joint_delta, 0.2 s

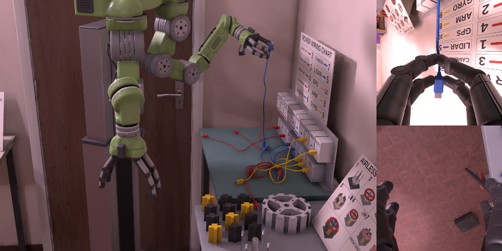R joints 63 5 84 28 110 159 43, 297 -617 297, 0 0 -100, 100 7 0, 126, tips 18 -74 147, 18 74 147, -18 74 147, -18 -74 147. L joints 62 -29 86 76 119 -128 -93, 447 379 466, 84 -41 -35, 44 90 0, 0, tips 18 2 147, 18 -7 148, -18 -13 147, -18 12 147. Torso joints 835. Base. Camera 847 -1629 918, -33 87 -37, 93 36 1

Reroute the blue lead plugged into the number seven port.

R500503507491496504496500 L490513497500499471534500t501501498i500506495m500511496r500489496 T496 B500500500
